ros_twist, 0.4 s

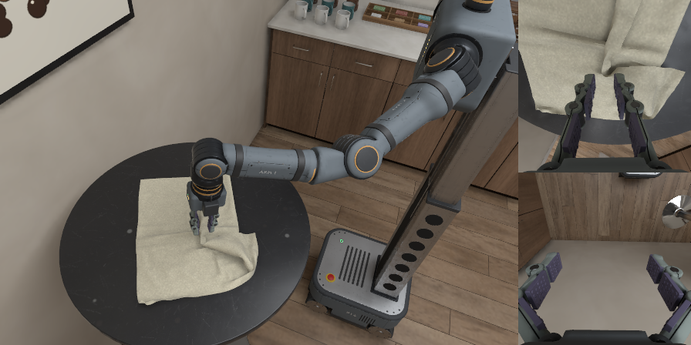R 402 -336 1417, 0 0 -100, 0 100 0, 106. L 507 642 1162, 10 5 -99, -74 -66 -10, 25. Camera 223 1088 1908, 22 -65 -73, -93 -38 5

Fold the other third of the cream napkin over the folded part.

right_twist: {linear: {x: 0.000, y: 0.000, z: 0.000}, angular: {x: 0.00, y: 0.00, z: 0.00}}
right_gripper: {position: 0.106}
left_twist: {linear: {x: -0.118, y: -0.070, z: -0.007}, angular: {x: -0.23, y: 0.29, z: 0.58}}
left_gripper: {position: 0.029}
